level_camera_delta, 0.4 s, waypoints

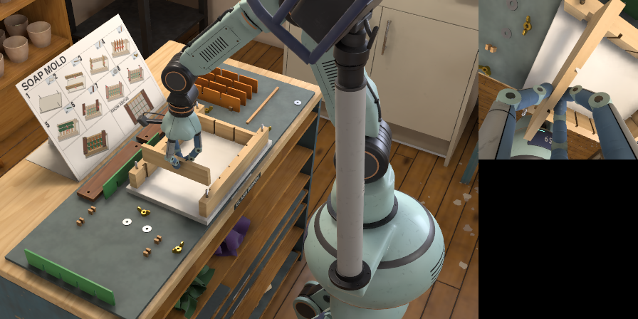R -132 1033 1166, -5 100 -4, 50 6 87, 7, tips 0 -17 146, 6 6 144, -6 6 144. Base. Camera 1168, 1 66 75, 100 -1 0

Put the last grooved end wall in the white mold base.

R499511497499500501493t500514493i490491492m509492493 B500500500
